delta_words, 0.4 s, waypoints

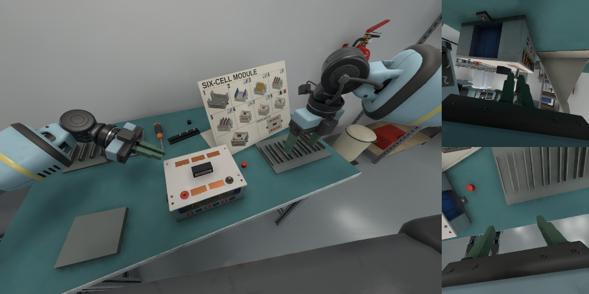R 236 316 303, 0 100 0, 94 0 35, 80. L -192 351 297, 88 46 -8, 11 -5 99, 8. Base. Head -9 47. Camera 477, 0 73 68, 100 0 0

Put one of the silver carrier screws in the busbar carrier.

R right 0 L right 12 up 5 near 11 tipnear 5 ccw 2 tipright 16 close 8 B500500500
